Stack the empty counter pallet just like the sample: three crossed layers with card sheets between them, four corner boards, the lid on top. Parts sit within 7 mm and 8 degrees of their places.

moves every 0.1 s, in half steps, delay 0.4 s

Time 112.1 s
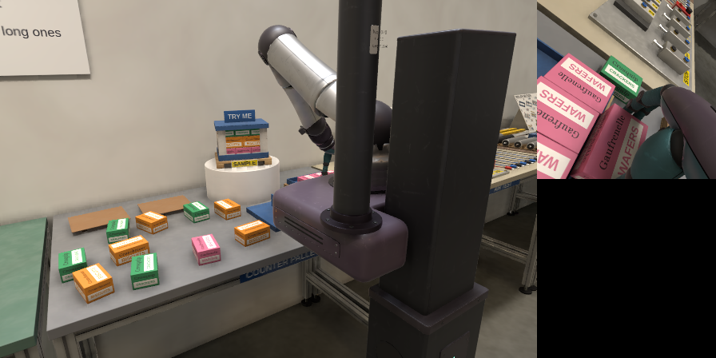C517 R563585556501600504586498551083t515495625i523594626m506593625r490543556l478541551e509477477

R526498515
R514498512
R507498509500500500500
hold
R499498502
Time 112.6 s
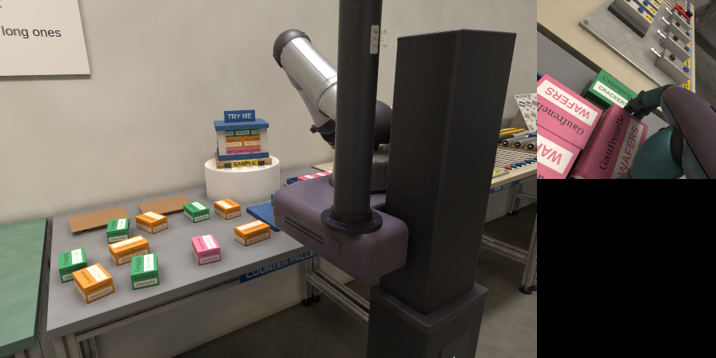C517 R573585561500600504586498551083t515495625i523594626m506593625r490543556l478541551e517479481

hold
hold
hold
hold
R500498500i501499501m499492500
hold
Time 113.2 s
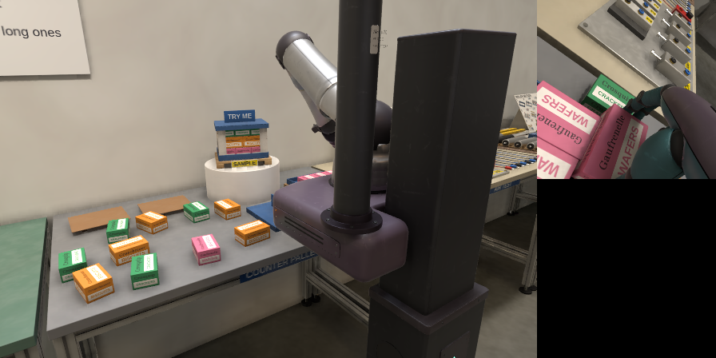C517 R574585563500600504586498551083t515495625i523594626m506593625r490543556l478541551e518479482

hold
Ri500497500
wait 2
R502494494
R503488493
R503476493
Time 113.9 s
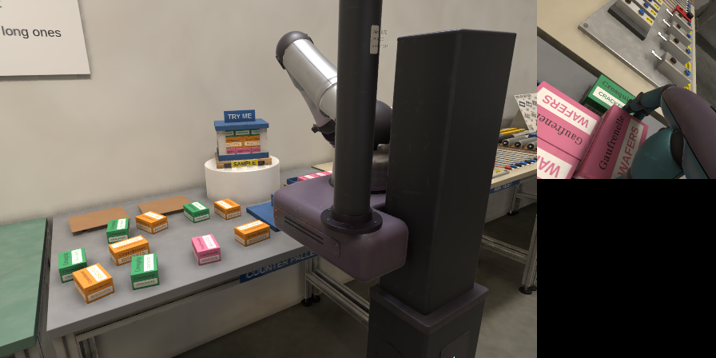C517 R574585563500600504586498551083t515495625i524594627m506593626r490543556l478541551e518479482

R502462494
R499442502
R493428512
R474440537
R453462563
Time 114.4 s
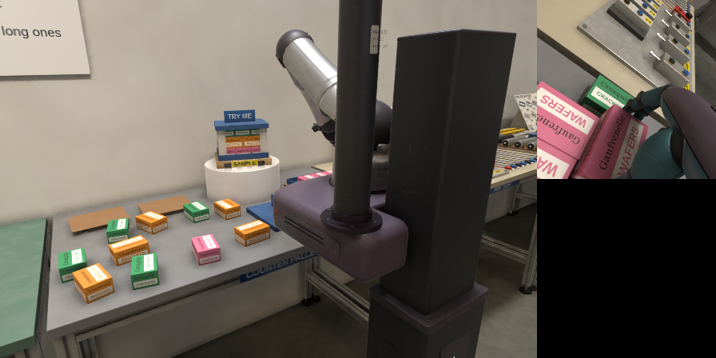C517 R574583562500600504586498551083t515495625i524594627m506593626r490543556l478541551e518477481

R436484584498500499500
R428496594
R428498594
R429500590
R438504581
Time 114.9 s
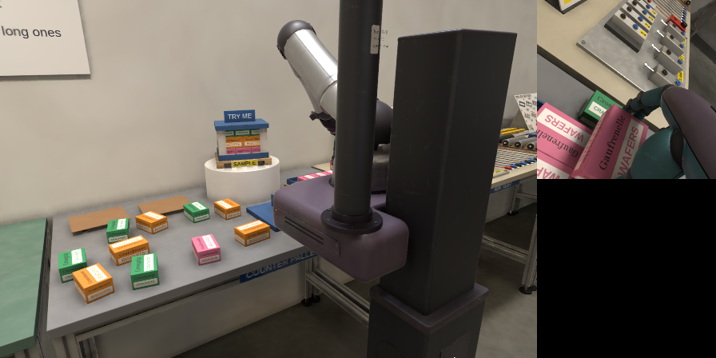C517 R568572571501600504586498551083t515495625i524594627m506593626r490543556l478541551e518476481

R446510569
R462520547
R476526527
R488526513
R496522505
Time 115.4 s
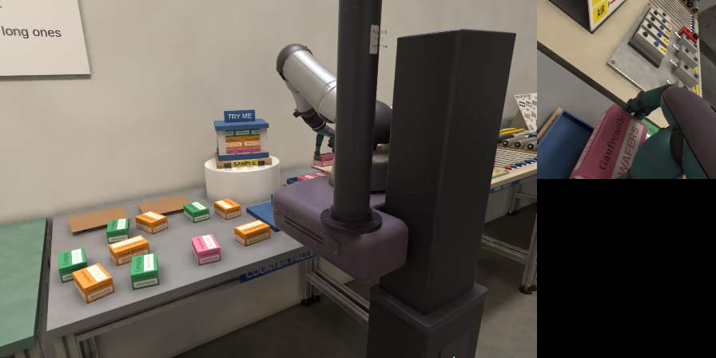C517 R556573588501600503586498551083t515495625i524594627m506593626r490543556l478541551e519491488

hold
hold
hold
hold
R500504500503498499500
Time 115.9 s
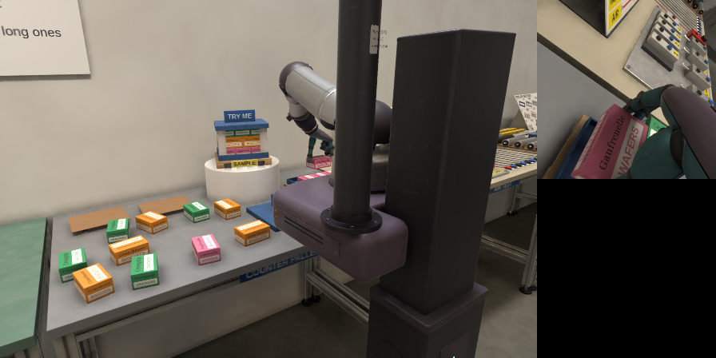C517 R552578593501600503586498551083t515495625i524594627m506593626r490543556l478541551e520498491

R500508500
R500514500
R501518498501498498500
R501520498
R501520496
R501518496
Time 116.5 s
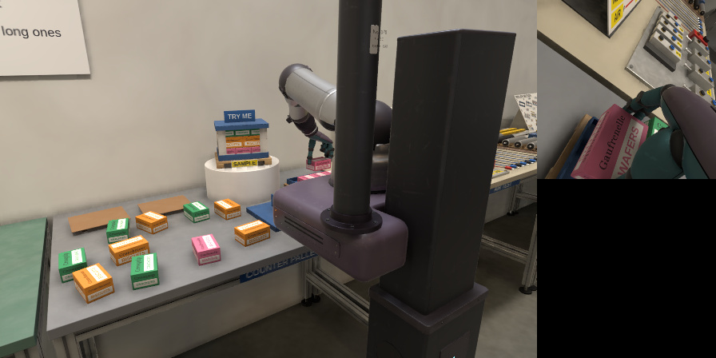C517 R552579593501600504585497552083t515495625i524594627m506593626r490543556l478541551e520499491

R502518494
R502518494
R502518494
R502518494
R501518496
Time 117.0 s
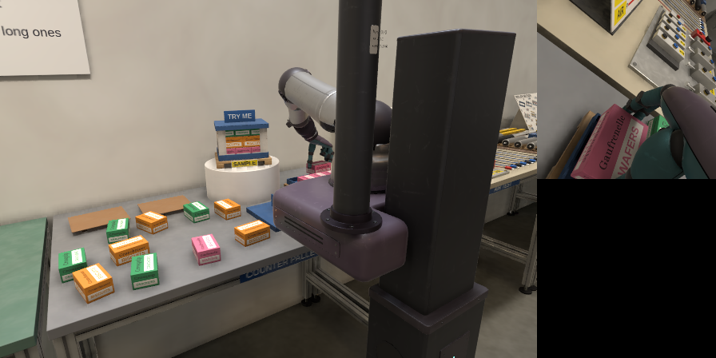C517 R552584593502600504585496553083t515495625i524594627m506593626r490543556l478541551e520501491

R501516496
R501516496
R501514496
R501514496
hold
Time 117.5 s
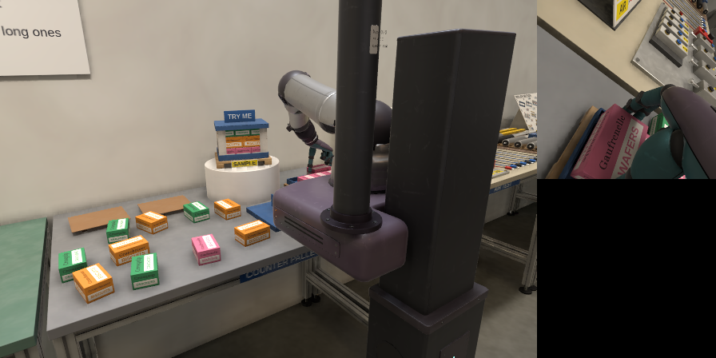C517 R552588593502600504585496553083t515495625i524594627m506593626r490543556l478541551e519503492

hold
hold
hold
R501500496
R502498494
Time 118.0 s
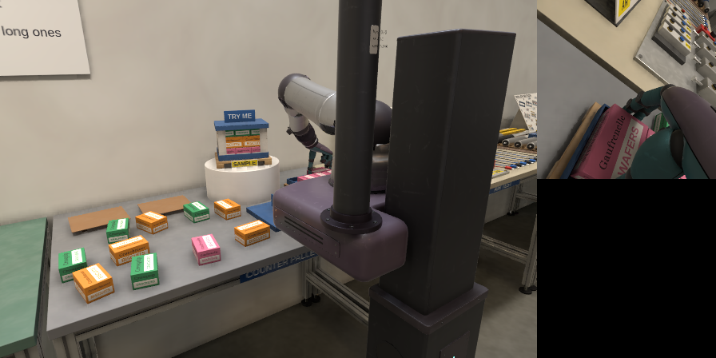C517 R552590593502600504585496552083t515495625i524594627m506593626r490543556l478541551e519505492

R502500494
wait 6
Rt499505501i499499500m501496500
Rt499500500i500499500m500499500
Rt500498500i500502500m500502500
Rt500496499i500504500m500504500
Rt500495499i500508499m500513500r500499502l500499501
Rt500495499i500507499r500497503l500498505
Rt500497499i500505498r500498506
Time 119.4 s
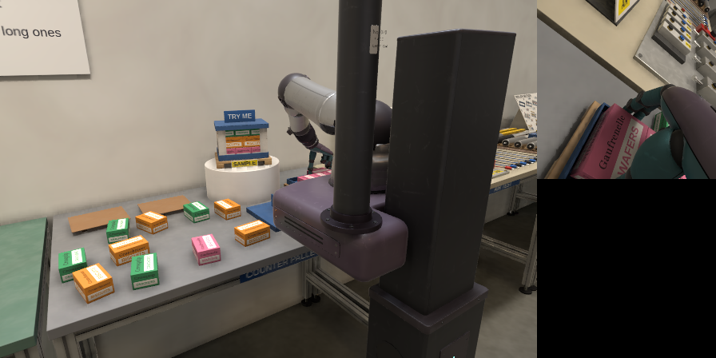C517 R552591592502600504585496552086t515493624i524595627m506594626r490543556l478541551e519505492

Ri500503499r500499504
Rr500500503l500500502
Rr500500502
Rr500500502l501500502
Rr500500502
